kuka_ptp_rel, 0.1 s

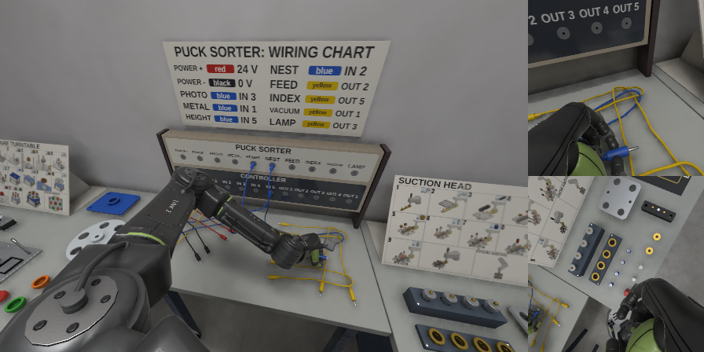R joints 121 89 -94 116 119 -90 106, 351 -298 330, -4 87 -49, 37 -44 -82, 14, tips 17 27 106, 17 67 108, 7 43 74, -10 40 66, -21 40 59. L joints 76 43 -113 114 12 -57 140, 490 102 24, 21 -49 -85, -92 -39 0, 0, tips 18 -34 106, 19 -56 108, 6 -44 66, -10 -40 59, -21 -39 53. Torso joints 469. Base. Head 36 35. Camera 93 50 605, 66 48 -57, 59 -81 0

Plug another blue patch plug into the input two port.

R: GRIP(13.8)
L: GRIP(0.0)
L: SET_middle({middle_x 0.0, middle_y -1.0, middle_z -1.5})
L: SET_ring({ring_x -1.0, ring_y -0.7, ring_z -0.2})
